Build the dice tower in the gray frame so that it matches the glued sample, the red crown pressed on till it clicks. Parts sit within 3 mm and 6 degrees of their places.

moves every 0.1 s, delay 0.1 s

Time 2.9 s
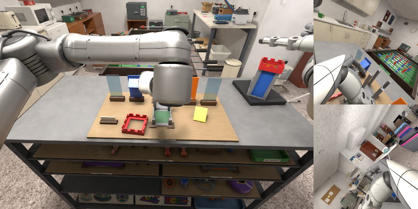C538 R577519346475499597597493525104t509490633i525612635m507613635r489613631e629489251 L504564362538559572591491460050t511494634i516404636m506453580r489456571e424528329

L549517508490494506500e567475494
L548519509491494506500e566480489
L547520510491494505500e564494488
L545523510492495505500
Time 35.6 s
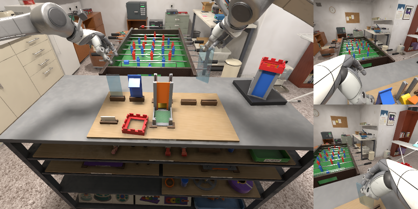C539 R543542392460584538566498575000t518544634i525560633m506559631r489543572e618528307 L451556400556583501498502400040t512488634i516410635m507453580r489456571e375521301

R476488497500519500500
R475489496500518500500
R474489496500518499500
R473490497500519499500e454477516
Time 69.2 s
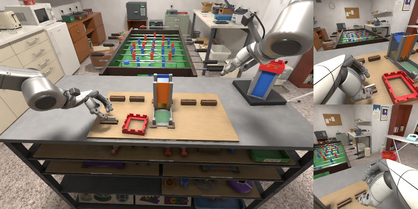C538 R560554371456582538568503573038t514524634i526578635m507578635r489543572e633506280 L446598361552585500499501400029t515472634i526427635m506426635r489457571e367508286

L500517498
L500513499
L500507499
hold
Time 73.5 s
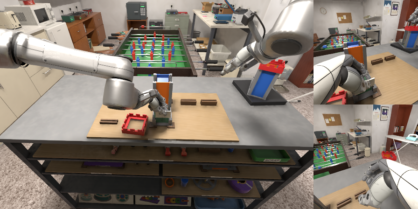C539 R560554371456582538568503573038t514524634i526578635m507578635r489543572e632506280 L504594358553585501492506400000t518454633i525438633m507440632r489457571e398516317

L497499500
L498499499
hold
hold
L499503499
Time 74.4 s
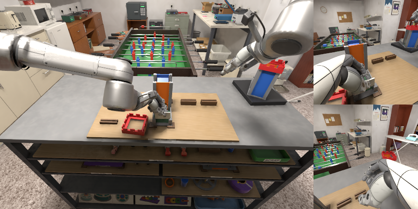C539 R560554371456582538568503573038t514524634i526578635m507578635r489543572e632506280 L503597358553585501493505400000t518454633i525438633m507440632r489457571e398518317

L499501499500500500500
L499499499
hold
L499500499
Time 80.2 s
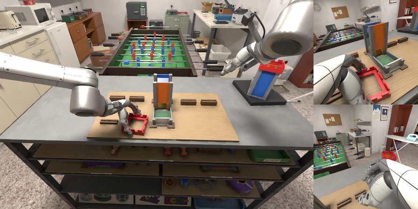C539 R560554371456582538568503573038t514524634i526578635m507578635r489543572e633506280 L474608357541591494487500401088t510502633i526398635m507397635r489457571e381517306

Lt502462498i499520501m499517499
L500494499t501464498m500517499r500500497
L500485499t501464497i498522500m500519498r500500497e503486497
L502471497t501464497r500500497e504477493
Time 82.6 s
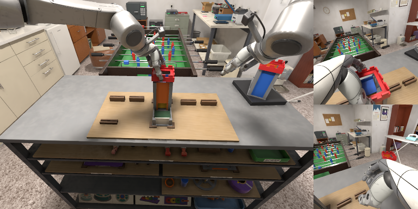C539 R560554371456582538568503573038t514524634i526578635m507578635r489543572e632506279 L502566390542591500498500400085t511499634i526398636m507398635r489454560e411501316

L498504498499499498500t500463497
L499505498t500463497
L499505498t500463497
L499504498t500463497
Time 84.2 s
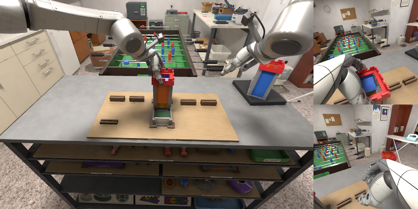C538 R560554371456582538568503573038t514524634i526578635m507578635r489543572e632506280 L502571391544590499499500400087t510500634i526398635m507397635r489454560e410504317

L499500498t500499500i500499500m500499500
Lt500501500i500498500m500498500
Lt499505500i500495500m500494500r500501502
Lt499509499i499493500m500492500r500501505
L499498499i499494500r500501506
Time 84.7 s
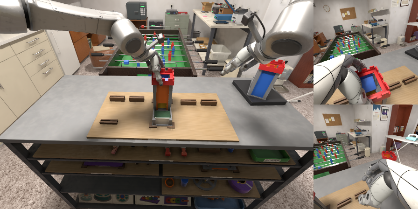C539 R560554371456582538568503573038t514524634i526578635m507578635r489543572e632506280 L502571390544590499499499400094t510504634i527394635m507393635r489454561e410504317

Lt500503500r500501506
L499493498r500501505
L499486498r500501504
L496477497r500501503
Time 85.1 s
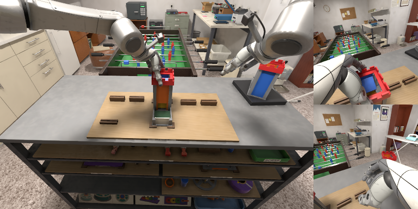C539 R560554371456582538568503573038t514524634i526578635m507578635r489543572e632506279 L502570390544590499499499400104t509510633i525390635m507387636r489456568e410503316

L491471495
L480471490
L469473485
L461478481e467493479
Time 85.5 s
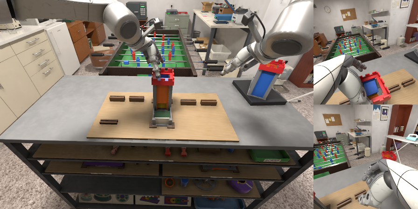C539 R560554371456582538568503573038t514524634i526578635m507578635r489543572e632506279 L498559388544590499499499400104t509510633i525390636m507387635r489457571e405500313

L458484480499500500500e465495477
L458491480e466500477
L460495481
L469499485
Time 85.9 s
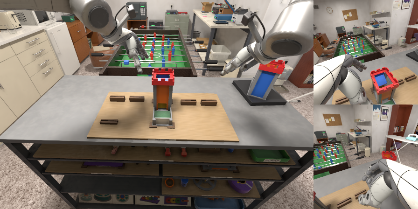C538 R560554371456582538568503573038t514524634i526578635m507578635r489543572e633506280 L482552380544590499500499400104t509510633i525390636m507387635r489457571e391497302

L479503490
L489504494
hold
hold
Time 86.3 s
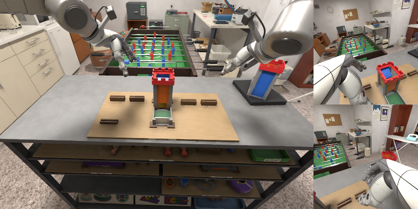C538 R560554371456582538568503573038t514524634i526578635m507578635r489543572e633506280 L472553376544590499499499400104t509510633i525390636m507387635r489457571e382498296

hold
hold
hold
hold
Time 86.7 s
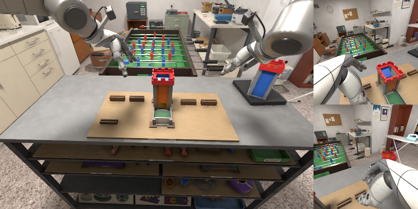C539 R560554371456582538568503573038t514524634i526578635m507578635r489543572e633506280 L472553376544590499499499400104t509510633i525390636m507387635r489457571e382498296

hold
hold
hold
hold
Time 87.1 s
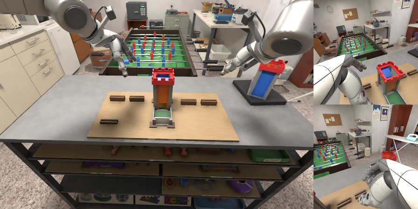C539 R560554371456582538568503573038t514524634i526578635m507578635r489543572e633506280 L472553376544590499499499400104t509510633i525390636m507387635r489457571e382498296

hold
hold
hold
hold
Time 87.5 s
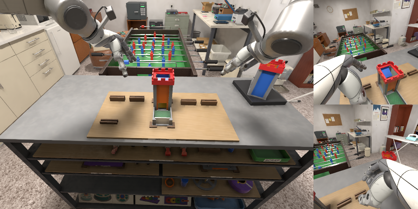C539 R560554371456582538568503573038t514524634i526578635m507578635r489543572e633506280 L472553376544590499499499400104t509510633i525390636m507387635r489457571e382498296

done
